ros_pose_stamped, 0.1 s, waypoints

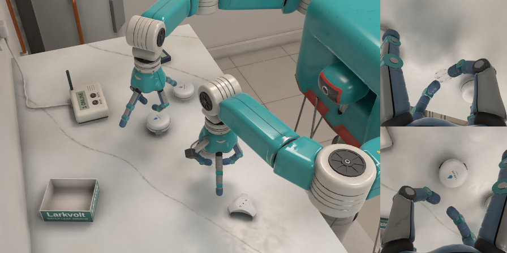R 564 -150 103, 2 -4 -100, -54 84 -5, 19, tips 0 -16 111, 96 0 109, 0 16 111, -96 0 109. L 457 37 43, -1 0 -100, 95 -33 -1, 21, tips 0 18 111, 84 0 118, 0 -17 111, -89 0 115. Camera 741 640 811, -24 -67 -70, -94 34 0
right_pose: {position: {x: 0.5636, y: -0.1500, z: 0.1029}, orientation: {x: -0.280, y: 0.960, z: -0.023, w: 0.004}}
right_gripper: {position: 0.0188}
right_thumb: {thumb_x: 0.0000, thumb_y: -0.0161, thumb_z: 0.1112}
right_index: {index_x: 0.0958, index_y: 0.0000, index_z: 0.1087}
right_middle: {middle_x: 0.0000, middle_y: 0.0161, middle_z: 0.1111}
right_ring: {ring_x: -0.0958, ring_y: 0.0000, ring_z: 0.1087}
left_pose: {position: {x: 0.4568, y: 0.0375, z: 0.0426}, orientation: {x: -0.814, y: -0.581, z: 0.004, w: 0.005}}
left_gripper: {position: 0.0214}
left_thumb: {thumb_x: 0.0000, thumb_y: 0.0178, thumb_z: 0.1110}
left_index: {index_x: 0.0838, index_y: 0.0000, index_z: 0.1179}
left_middle: {middle_x: 0.0000, middle_y: -0.0170, middle_z: 0.1106}
left_ring: {ring_x: -0.0887, ring_y: 0.0000, ring_z: 0.1149}

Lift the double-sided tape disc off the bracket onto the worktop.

right_pose: {position: {x: 0.5638, y: -0.1500, z: 0.1027}, orientation: {x: -0.278, y: 0.960, z: -0.024, w: 0.005}}
right_gripper: {position: 0.0186}
right_thumb: {thumb_x: 0.0000, thumb_y: -0.0160, thumb_z: 0.1113}
right_index: {index_x: 0.0961, index_y: 0.0000, index_z: 0.1085}
right_middle: {middle_x: 0.0000, middle_y: 0.0156, middle_z: 0.1104}
right_ring: {ring_x: -0.0961, ring_y: 0.0000, ring_z: 0.1085}
left_pose: {position: {x: 0.4846, y: 0.0335, z: 0.0364}, orientation: {x: -0.740, y: -0.672, z: 0.000, w: 0.006}}
left_gripper: {position: 0.0067}
left_thumb: {thumb_x: 0.0000, thumb_y: 0.0149, thumb_z: 0.1090}
left_index: {index_x: 0.0837, index_y: 0.0000, index_z: 0.1180}
left_middle: {middle_x: 0.0000, middle_y: -0.0135, middle_z: 0.1088}
left_ring: {ring_x: -0.0894, ring_y: 0.0000, ring_z: 0.1139}
